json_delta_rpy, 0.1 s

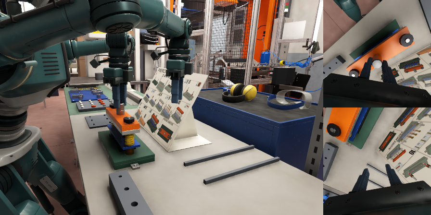R 511 -105 197, 0 0 -100, 48 88 0, 46. L 328 -38 168, 0 -1 -100, 56 83 -1, 27. Base. Camera 335 -742 337, 19 95 -25, 98 -19 1

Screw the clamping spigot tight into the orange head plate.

{"left": {"position": {"x": 0.7, "y": -0.7, "z": -0.1}, "rotation": {"roll": 0.0, "pitch": -0.1, "yaw": -11.8}, "grip": 0.11}}
